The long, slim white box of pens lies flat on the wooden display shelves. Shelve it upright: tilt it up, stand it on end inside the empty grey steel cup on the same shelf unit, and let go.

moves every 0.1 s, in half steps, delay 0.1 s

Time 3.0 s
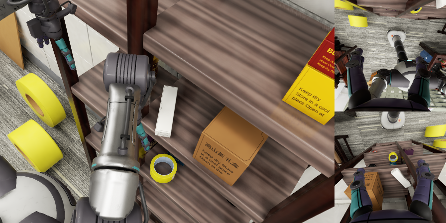C555 R493624323500600500425500566083t500450596i508549597m492549597e489597270 L453613364500600500575500434083t500550596i508451597m492451597e410599343

hold
R497498495500498500500 L502512504502506501500t500496500i500504500m500504500
R492496488500494500500 L507532511505516504500t500493500i500507500m500507500e490508518
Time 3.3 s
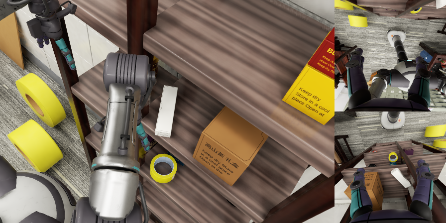C555 R493624323500600500425500566083t500450596i508549597m492549597e489597270 L453614365500600500574500432083t500549596i508452597m492452597e410599344

R488492480500492500500 L510550519509524505500t500490500i500510500m500510500e485512527
R483490473500488500500e511498475 L512566526513532506500t500491501i500503501m500503501
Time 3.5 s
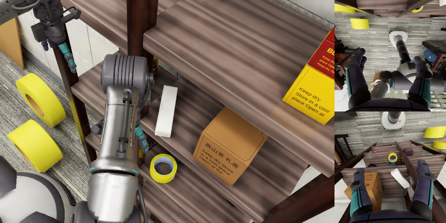C555 R492623321500600500423500563083t500450596i508549597m492549597e489597268 L454620367498600504567504426074t500543596i508458597m492458597e408601347

R480488468500486500500e519502471 L515578528516538506500t500482502i500514502m500514502
R481486463500486500500e517502470 L515584528519542505500t500502500i500501500m500501500
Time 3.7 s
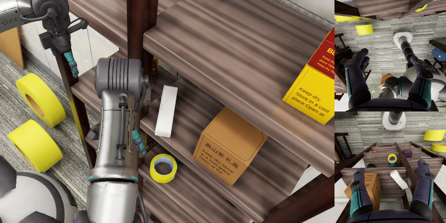C555 R490622317500600500419500559083t500450596i508549597m492549597e491597265 L456628370496599510556510418065t500537597i508460598m492460598e407602349

R480486462500484500500e516502472 L514586527523540504500t500502499i500501499m500501499e483522536
R478486464500484500500e517504473 L514588527528536500500t500505498i500498498m500498498e485524537
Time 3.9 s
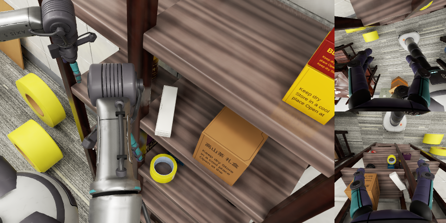C555 R488621313500600500416500554083t500450596i508549597m492549597e493597261 L457638373497598519543518411063t500537597i508463598m492463598e405604353

R478488464500484500500e516506477 L518588523531528494500t500489500i500509500m500509500
R480488465500486500500e517506480 L523588514532522490500t500471495i500523498m500523498
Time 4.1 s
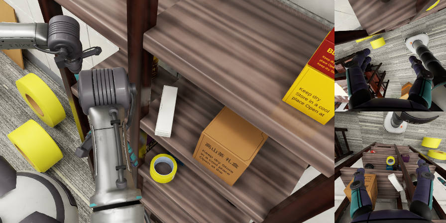C555 R485619309500600500413500549083t500450596i508549597m492549597e494598259 L459647376501595530533528410061t500536597i508464597m492464597e404607356

R482488469500488500500e517506486 L530582504533514486500t500497500i500502500m500502500
R485490472499488502500e516506490 L536576494531506479500t500510499i500492499m500492499
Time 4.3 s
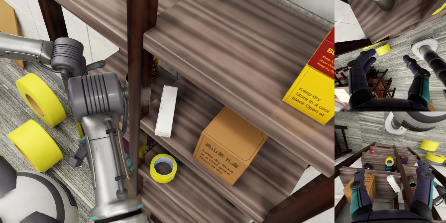C555 R483618306500600500411500545083t500450596i508549597m492549597e496598257 L462656377507591542529538412032t500520596i508476597m492476597e405607356

R488492480499490502500e514506493 L546568479526496472500
R490494484500492500500e511504496 L556560464520486467500
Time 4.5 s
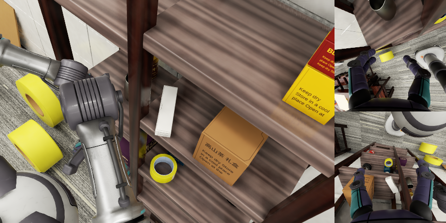C555 R482617303500600500409500541083t500450596i508549597m492549597e498599256 L467664375515585551534544417056t500534596i508466597m492466597e409606355

R493496489e507504498 L565548453511476462500
L570532444502468460500i500499500m500499500
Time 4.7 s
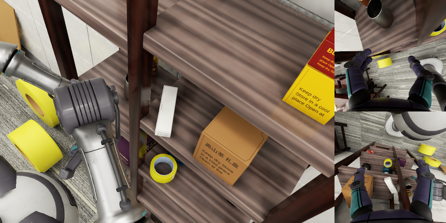C555 R481617302500600500408500540083t500450596i508549597m492549597e499599256 L474670371522580556546542422062t500537596i508464597m492464597e418605352

L573518441495462462500
R500500500 L575508438488458464500
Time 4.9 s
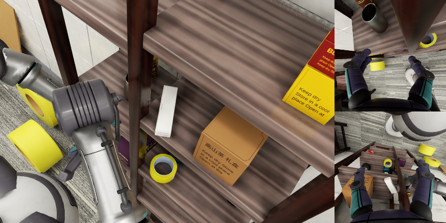C555 R481617302500600500408500540083t500450596i508549597m492549597e499599256 L483672364525577559562534429062t500537596i508463597m492463597e427606347

L576496441483456467500
L576486446479454469500
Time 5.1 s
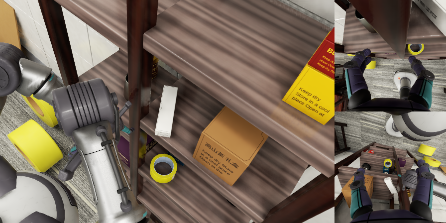C555 R482617302500600500408500540083t500450596i508549597m492549597e499600256 L491672358525577558576521439063t500537596i508463597m492463597e435608344

L576480459476454475500
L574476473475454480500
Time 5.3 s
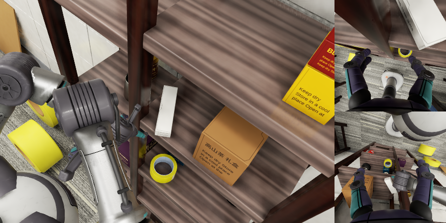C555 R481617302500600500408500540083t500450596i508549597m492549597e499600256 L499670353523580556587509452063t500537596i508463597m492463597e441611341

L566476490476460482500
L557480503476466485500
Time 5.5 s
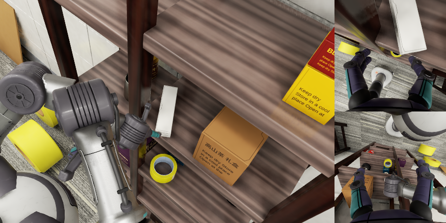C555 R482617302500600500408500540083t500450596i508549597m492549597e499600256 L507667352520583552594499466063t500537596i508463597m492463597e446615339

L544484510481472489500
L534486513486480491500
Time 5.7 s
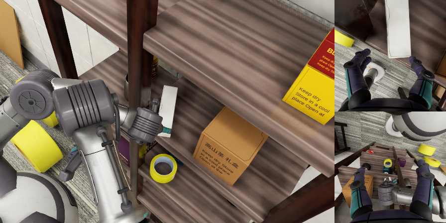C555 R482617302500600500408500540083t500450596i508549597m492549597e499600256 L512666353518586547597492477063t500537596i508463597m492463597e449619339

L521490509492488494500
hold
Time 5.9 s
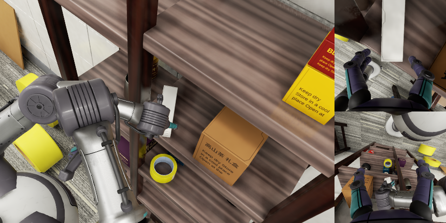C555 R482617302500600500408500540083t500450596i508549597m492549597e499600256 L514665354518587545598489482063t500537596i508463597m492463597e451621339

hold
L499500502
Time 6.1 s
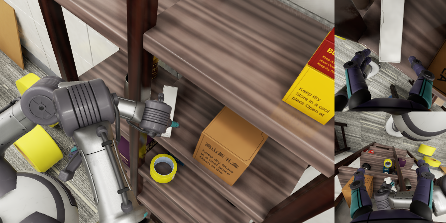C555 R482617302500600500408500540083t500450596i508549597m492549597e499600256 L514664354518587545598489483063t500537596i508463597m492463597e451621339

L502506504
L504516508
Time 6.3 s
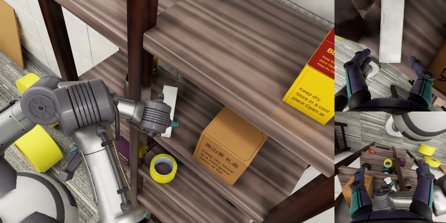C555 R481617302500600500408500540083t500450596i508549597m492549597e499600256 L515665355518587545598489483063t500537596i508463597m492463597e452622339

L505522512
L504522514
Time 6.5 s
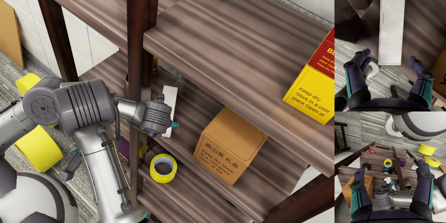C555 R482617302500600500408500540083t500450596i508549597m492549597e499600256 L515667356518587545598489482063t500537596i508463597m492463597e452623340

L505520512
L504516511
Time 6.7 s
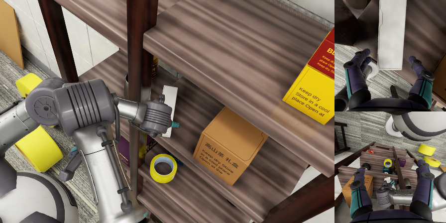C555 R482617302500600500408500540083t500450596i508549597m492549597e499600256 L516670357518587545598489483063t500537596i508463597m492463597e453625341

L504512508
L502506504
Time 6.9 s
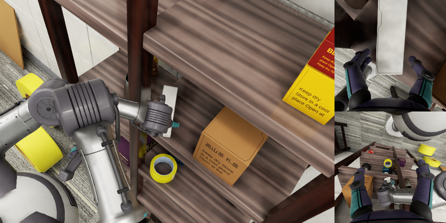C555 R482617302500600500408500540083t500450596i508549597m492549597e499600256 L516671358518587545598489482063t500537596i508463597m492463597e453625341

hold
L500500500
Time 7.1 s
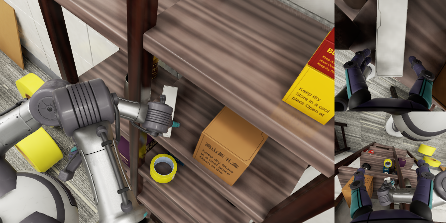C555 R482617302500600500408500540083t500450596i508549597m492549597e499600256 L516671359518587545598489482063t500537596i508463597m492463597e453626341

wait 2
L498502499t500496500i500504500m500504500
Lt500493500i500507500m500507500
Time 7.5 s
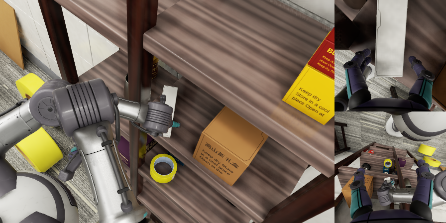C555 R482617302500600500408500540083t500450596i508549597m492549597e499600256 L516672359518587545598489482061t500537596i508464597m492464597e453626341

L500502500t500490500i500510500m500510500
Lt500491500i500511500m500511500
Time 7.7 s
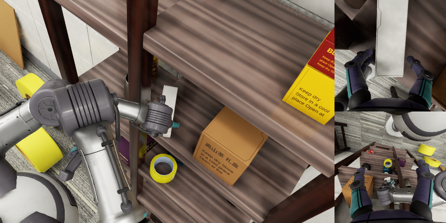C555 R482617302500600500408500540083t500450596i508549597m492549597e499600256 L516672359518587545598489482051t500531596i508469597m492469597e453626341

Lt500493500i500512500m500512500
Lt500495500i500505500m500505500
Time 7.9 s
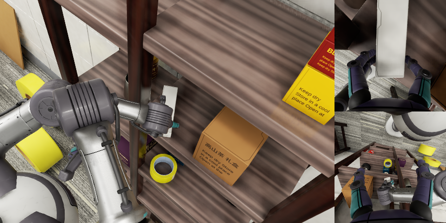C555 R482617302500600500408500540083t500450596i508549597m492549597e499600256 L516672359518587545598489482043t500528596i508474597m492474597e453626341

Lt500498500i500504500m500505500
Lt500480495i500515496m500515496
Lt500467486i500526491m500526491
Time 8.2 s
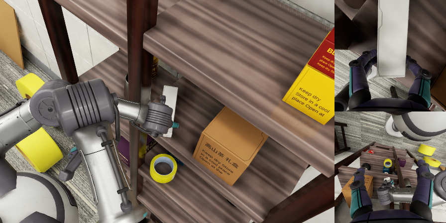C555 R482617302500600500408500540083t500450596i508549597m492549597e499600256 L516672359518587545598489482041t500528596i508476597m492475597e453626341

Lt500464483i500528489m500528489
L498492499t500463481i500532487m500532487
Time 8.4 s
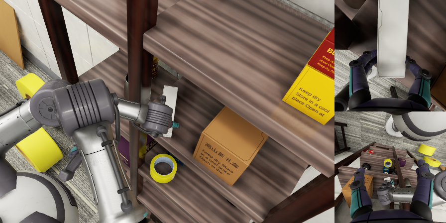C555 R482617302500600500408500540083t500450596i508549597m492549597e499600256 L516672359518587545598489482039t500526596i508476596m492476596e453626341

L498484499t500463481
L498478499t500464481
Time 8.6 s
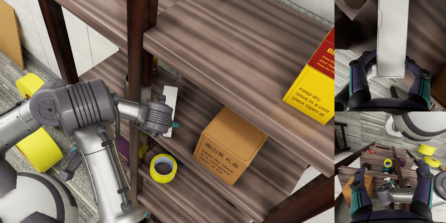C555 R482617302500600500408500540083t500450596i508549597m492549597e499600256 L516671358518587545598489482038t500526595i508476596m492476596e453625341

L498476496
L498478493
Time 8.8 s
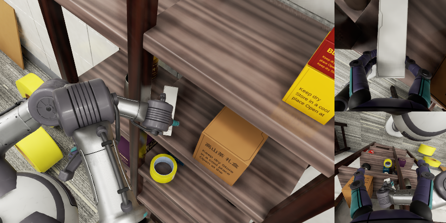C555 R482617302500600500408500540083t500450596i508549597m492549597e499600256 L516668358518587545598489482038t500526595i508476597m492476596e453625341

L495482493
L497490495
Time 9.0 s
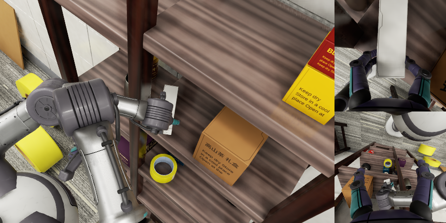C555 R482617302500600500408500540083t500450596i508549597m492549597e499600256 L516666357518587545598489482038t500526595i508476597m492476596e452624340

L498496499
hold
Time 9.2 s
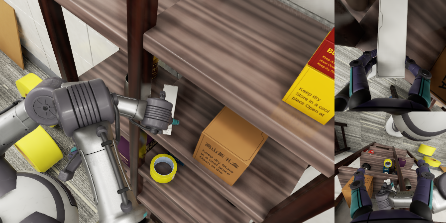C555 R482617302500600500408500540083t500450596i508549597m492549597e499600256 L516666357518587545598489482038t500526595i508476597m492476596e452623340

hold
L497488482494500495500
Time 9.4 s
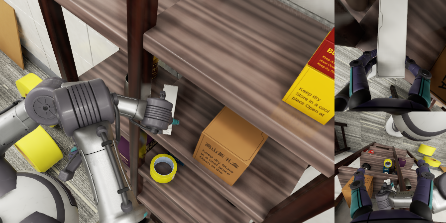C555 R482617302500600500408500540083t500450596i508549597m492549597e499600256 L516666357518587545598489482038t500526595i508476597m492476596e452623340

L495476462486496488500
L491470443477492484500
